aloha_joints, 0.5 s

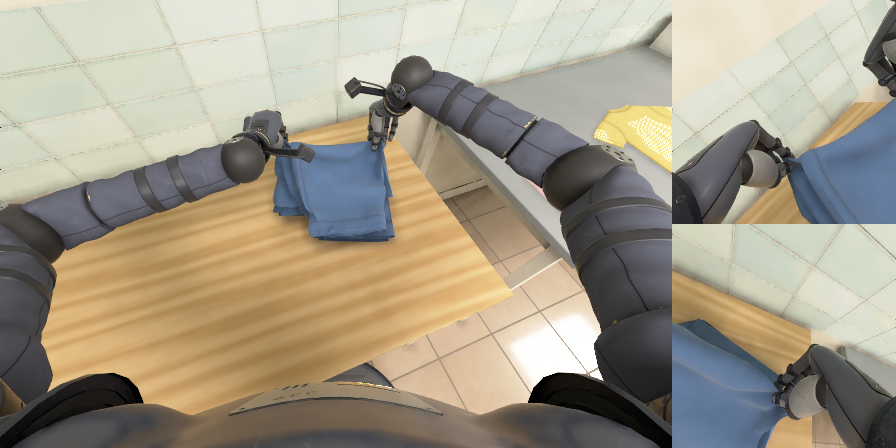R joints 73 24 -75 71 -123 68 -136, 674 -97 938, -15 7 -99, 98 9 -15, 1, tips 16 34 125, 21 49 125, 2 49 125, -12 46 121, -28 49 109. L joints 61 41 -76 109 5 -66 80, 632 129 976, 47 -5 -88, -88 -1 -47, 0, tips 15 -44 123, 23 -56 127, 4 -41 122, -12 -47 122, -28 -49 109. Torso joints 721. Base. Head 0 57. Camera 120 0 1418, 54 0 -84, 0 -100 0
[1.064, 0.714, -1.332, 1.904, 0.095, -1.158, 1.389, 0.00, 0.015, -0.044, 0.123, 0.023, -0.056, 0.127, 0.004, -0.041, 0.122, -0.012, -0.047, 0.122, -0.028, -0.049, 0.109, 1.278, 0.413, -1.304, 1.234, -2.141, 1.186, -2.378, 0.01, 0.016, 0.034, 0.125, 0.021, 0.049, 0.125, 0.002, 0.049, 0.125, -0.012, 0.046, 0.121, -0.028, 0.049, 0.109, 0.721, 0.000, 0.000, 0.000, -0.001, 1.001]

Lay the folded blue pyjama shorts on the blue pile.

[1.052, 0.685, -1.331, 1.800, 0.090, -1.082, 1.380, 0.00, 0.020, -0.077, 0.104, 0.018, -0.029, 0.115, 0.005, -0.037, 0.119, -0.012, -0.048, 0.122, -0.028, -0.050, 0.109, 1.269, 0.358, -1.308, 1.103, -2.113, 1.146, -2.453, 0.00, 0.020, 0.073, 0.105, 0.019, 0.027, 0.114, 0.005, 0.040, 0.120, -0.013, 0.047, 0.121, -0.028, 0.049, 0.109, 0.721, 0.000, 0.000, 0.000, -0.001, 1.001]
